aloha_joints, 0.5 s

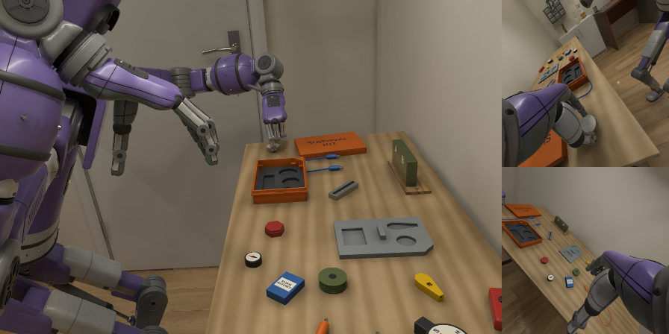R joints 8 69 91 133 101 -115 24, 274 -400 251, 0 0 -100, 100 0 0, 96, tips 15 -12 123, 21 106 124, 4 106 125, -13 107 122. L joints 99 43 -59 81 104 -84 -67, 540 160 19, 0 0 -100, 17 99 0, 20, tips 15 -22 124, 15 -69 125, 6 -44 70, -10 -40 61. Torso joints 305. Base. Camera 307 -918 451, 14 90 -41, 97 -20 -11
[1.723, 0.750, -1.036, 1.414, 1.816, -1.475, -1.173, 0.20, 0.015, -0.022, 0.124, 0.015, -0.069, 0.125, 0.006, -0.044, 0.070, -0.010, -0.040, 0.061, 0.134, 1.203, 1.587, 2.316, 1.765, -2.009, 0.420, 1.00, 0.015, -0.012, 0.123, 0.021, 0.106, 0.124, 0.004, 0.106, 0.125, -0.013, 0.107, 0.122, 0.305, 0.000, 0.000, 0.000]

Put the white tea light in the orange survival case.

[1.730, 0.751, -1.032, 1.418, 1.819, -1.483, -1.165, 0.05, 0.016, -0.033, 0.122, 0.016, -0.059, 0.123, 0.006, -0.044, 0.065, -0.010, -0.041, 0.057, 0.134, 1.203, 1.587, 2.316, 1.765, -2.009, 0.420, 1.00, 0.015, -0.012, 0.123, 0.021, 0.106, 0.124, 0.004, 0.106, 0.125, -0.013, 0.107, 0.122, 0.305, 0.000, 0.000, 0.000]
